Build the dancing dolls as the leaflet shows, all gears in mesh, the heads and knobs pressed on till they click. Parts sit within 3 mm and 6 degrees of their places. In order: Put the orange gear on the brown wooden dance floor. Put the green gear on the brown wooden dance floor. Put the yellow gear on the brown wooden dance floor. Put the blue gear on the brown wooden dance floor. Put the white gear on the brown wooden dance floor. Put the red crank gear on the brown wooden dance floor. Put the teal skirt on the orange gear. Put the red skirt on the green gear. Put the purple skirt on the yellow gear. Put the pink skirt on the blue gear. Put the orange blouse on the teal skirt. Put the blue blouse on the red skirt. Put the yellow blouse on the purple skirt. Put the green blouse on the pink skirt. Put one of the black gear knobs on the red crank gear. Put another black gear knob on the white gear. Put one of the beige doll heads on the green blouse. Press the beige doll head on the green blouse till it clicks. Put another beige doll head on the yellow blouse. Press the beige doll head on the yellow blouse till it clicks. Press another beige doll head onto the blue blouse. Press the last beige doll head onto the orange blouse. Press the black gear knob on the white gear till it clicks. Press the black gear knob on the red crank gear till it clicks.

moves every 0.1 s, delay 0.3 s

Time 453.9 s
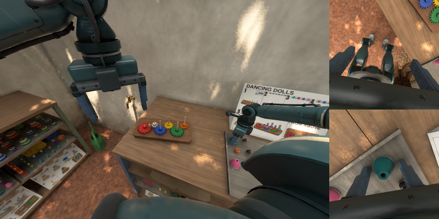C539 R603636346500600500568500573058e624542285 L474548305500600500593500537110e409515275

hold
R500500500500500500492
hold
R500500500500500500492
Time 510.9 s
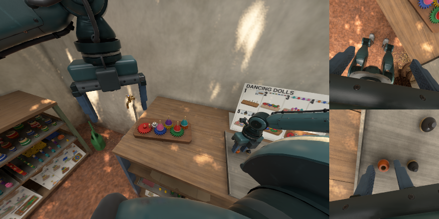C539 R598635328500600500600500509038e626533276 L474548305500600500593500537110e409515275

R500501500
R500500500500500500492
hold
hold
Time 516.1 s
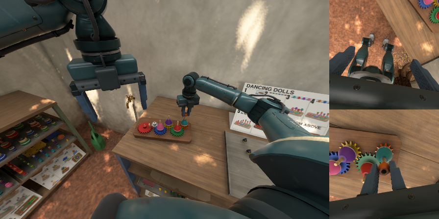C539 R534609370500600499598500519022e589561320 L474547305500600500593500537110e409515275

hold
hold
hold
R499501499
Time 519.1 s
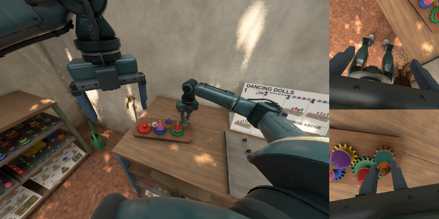C539 R534617370500600500598500519034e589564319 L474547305500600500593500537110e409515275

hold
R500497500
R500492500
R500484501
R501478502
R502477500
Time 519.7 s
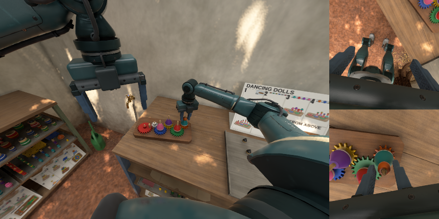C539 R534616370500600500598500519034e589564319 L474547305500600500593500537110e409515275

R504480498
R511486494
R519493490e519492490
R526500486500501500500
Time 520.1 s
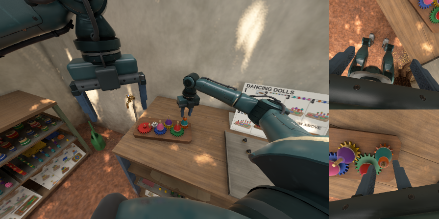C539 R534607370500600500598500519034e590561320 L474547305500600500593500537110e409515275

R533504483500503500500
R538506481500504500500
R542505479499504500500
R545505479499505500500
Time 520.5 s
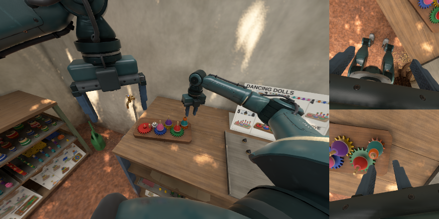C539 R543605365500600500598500518034e600559314 L474548305500600500593500537110e409515275

R547505480500506500504
R547504479500506500500
R545502479500506500500
R545503478499506500497
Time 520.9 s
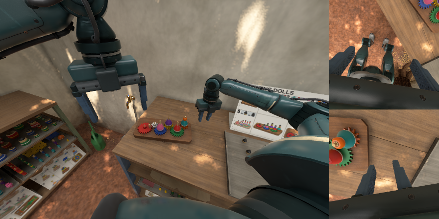C539 R561608356500600500599500511034e615552300 L474548305500600500593500537110e409515275

R545504478499507500500
R544505479500507500500
R544505480500507500500e510475467
R546504478500508500500
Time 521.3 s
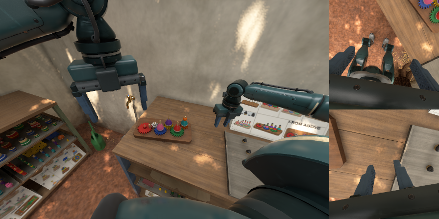C539 R581609346500600500600500502035e624539284 L474548305500600500593500537110e409515275

R547503477500508500500
R546503478500507500500
R546504480500507500504
R546505481499508500500
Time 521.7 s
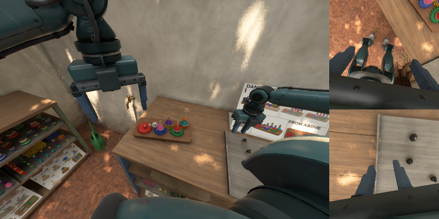C539 R600611337500600500600500491035e627528270 L474548305500600500593500537110e409515275

R547506481499508499500
R548506481500507499500
R548505480500507500500
R549505480500507500500
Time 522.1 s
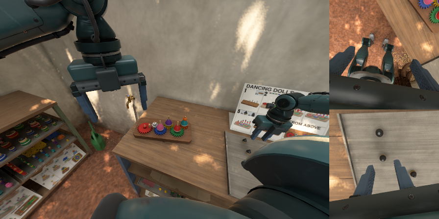C539 R620613328499600500598501479039e627522261 L474548305500600500593500537110e409515275

R548505482500506500503e502505490
R549506482500506500500
R549506481500506499496
R548505480500505499500
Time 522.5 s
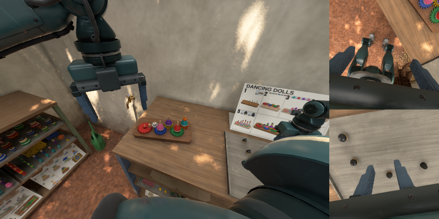C539 R638615320499600500596500471039e627521257 L474548305500600500593500537110e409515275

R545504481500505500500
R542505482500504500500
R539506482500503499500
R533510484
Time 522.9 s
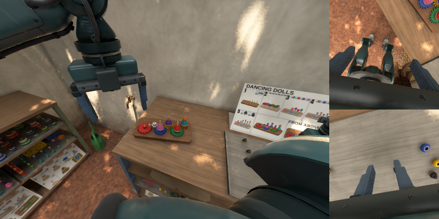C539 R661617311499600500592501462038e628526255 L474548305500600500593500537110e409515275

R527516487
R520522492
R513525495
R506522497
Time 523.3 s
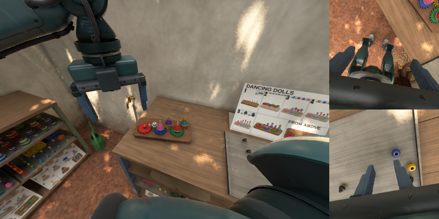C539 R675620304500600500591500459038e629530256 L474548305500600500593500537110e409515275

R502518499
R501516501
R500514502
R500510502
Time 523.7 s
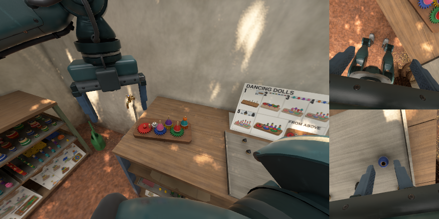C539 R681631301500600500591500459038e629539262 L474548305500600500593500537110e409515275

R500507501
hold
hold
hold
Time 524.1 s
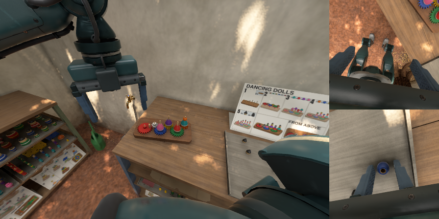C539 R681636302500600500591500459038e629542265 L474548305500600500593500537110e409515275

R499500500500500500492
hold
R500500500500500500492
hold
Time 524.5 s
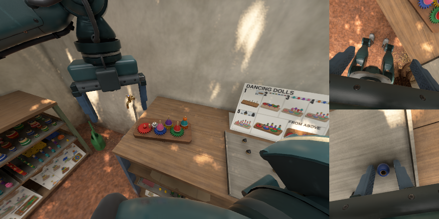C539 R681637302500600500591500459038e629542265 L474548305500600500593500537110e409515275

R500500500500500500492
hold
hold
hold
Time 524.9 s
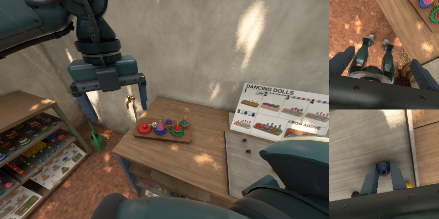C539 R681637302500600500591500459021e629542265 L474548305500600500593500537110e409515275

R500500499500500500492
hold
R500500500
hold
hold
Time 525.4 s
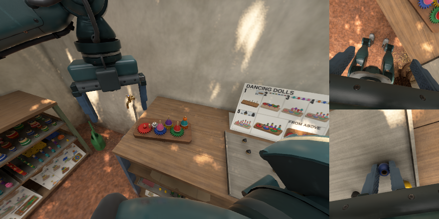C539 R681637302500600500591500459021e629542265 L474548305500600500593500537110e409515275

R500497500
R500492500
R499484500
R498477501500499501500
R494470502500498501500
R489467503500498500500
